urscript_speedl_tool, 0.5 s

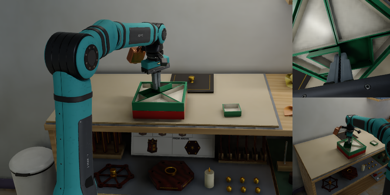R 2 655 1463, 0 100 0, -81 0 -58, 2. Camera 1556, -3 43 90, 100 6 0

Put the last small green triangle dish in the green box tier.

speedl(in_tool([0.000, 0.001, 0.015, 0.00, 0.00, 0.00]), a=5)
rq_move(255)
